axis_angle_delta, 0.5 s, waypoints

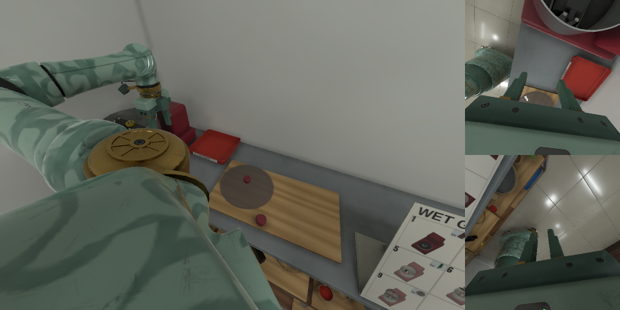R 498 -361 145, 0 0 -100, 10 -100 0, 22. L 98 638 271, -1 1 -100, 71 71 0, 60. Base. Head 64 43. Camera 110 74 598, 32 66 -68, 90 -44 0

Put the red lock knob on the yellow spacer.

right position: 0.0 0.0 0.0
left position: 13.4 -12.9 -7.1; rotation: -0.30 -0.21 -0.93 2.3
